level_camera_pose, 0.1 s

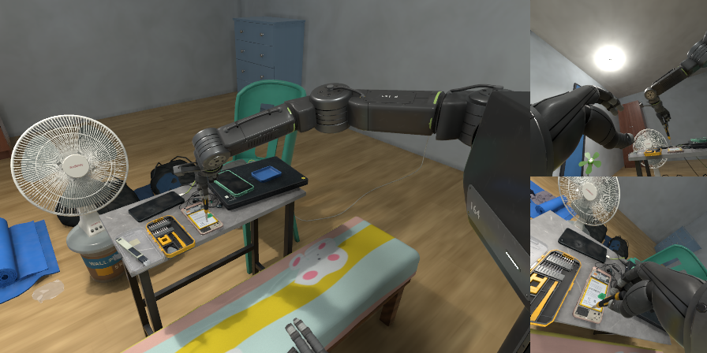R -166 481 738, 0 100 0, -36 0 93, 6, tips 13 30 104, 20 47 104, 5 50 105, -8 36 46, -19 35 42. L 58 492 327, -43 19 88, 43 90 2, 41, tips 12 -13 105, 20 -66 106, 5 -66 105, -8 -34 55, -18 -33 50. Camera 602, 0 50 87, 100 0 0
R459620434500600500464500593006t500500500i500500500m500500500r500500500l500500500 L514623332457519588543590502041t500500500i500500500m500500500r500500500l500500500

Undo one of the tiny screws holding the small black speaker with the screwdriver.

R459620434500600500464500593000t500512496i499495499m500491495r500499501 L515623332l500500499
